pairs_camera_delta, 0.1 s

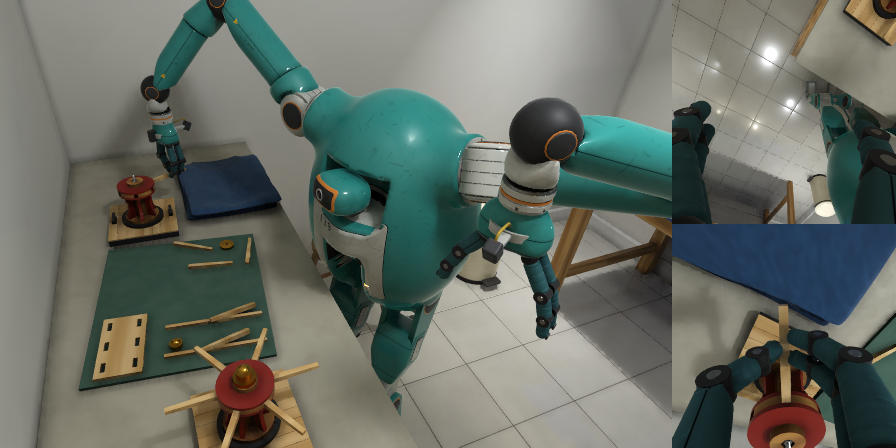R -475 -155 1349, 0 84 54, 77 34 -54, 3, tips 0 -10 145, 12 10 146, -12 10 147. L 211 95 627, -4 82 57, -75 -40 53, 126, tips 0 75 145, 12 -74 147, -12 -74 147. Base. Camera 792, 4 -82 -57

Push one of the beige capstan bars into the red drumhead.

R: position x=-3 y=+2 z=-3 rotation rx=+0.0 ry=+0.0 rz=+0.0 grip=-3 thumb thumb_x=+0 thumb_y=+20 thumb_z=-10 index index_x=+0 index_y=-16 index_z=-8 middle middle_x=+0 middle_y=-19 middle_z=-9 | L: position x=+0 y=+0 z=+0 | base forward=+0 left=+0 turn_left=+0.0
